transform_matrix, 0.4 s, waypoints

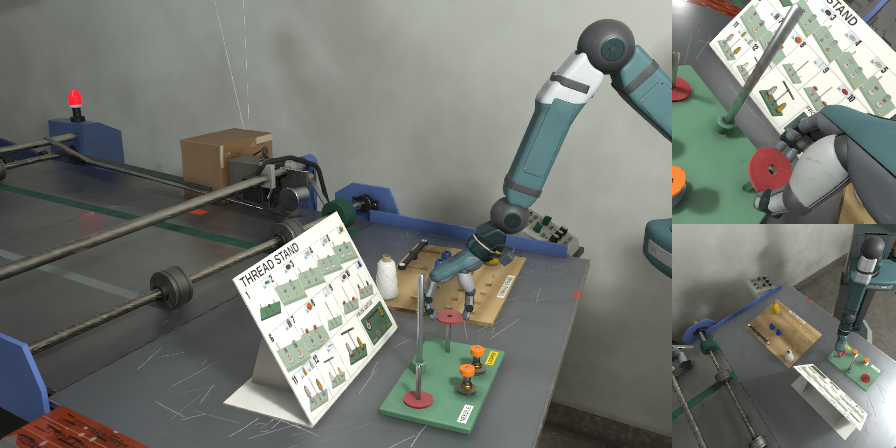R 549 -108 107, 2 6 -100, 94 -33 0, 48, tips 16 12 125, 24 76 126, 6 74 125. Base. Camera 1010 1162 757, -17 -93 -32, -98 18 -2
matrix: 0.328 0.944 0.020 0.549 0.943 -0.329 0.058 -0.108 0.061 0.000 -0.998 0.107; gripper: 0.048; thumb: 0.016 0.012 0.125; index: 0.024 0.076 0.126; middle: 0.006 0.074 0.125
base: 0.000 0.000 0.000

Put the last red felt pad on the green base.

matrix: 0.337 0.941 0.020 0.550 0.940 -0.337 0.058 -0.111 0.061 0.000 -0.998 0.103; gripper: 0.034; thumb: 0.017 0.024 0.124; index: 0.024 0.070 0.125; middle: 0.006 0.069 0.124
